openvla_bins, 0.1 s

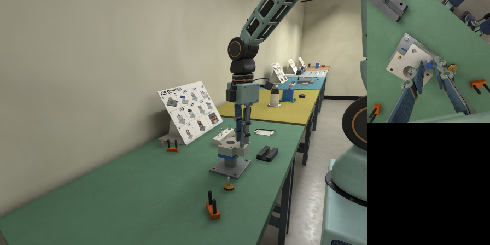R 198 48 669, 8 95 30, 26 27 -93, 22. Base. Camera 400, -8 -95 -30

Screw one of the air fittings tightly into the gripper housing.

128 128 128 125 87 115 41 128 128 128
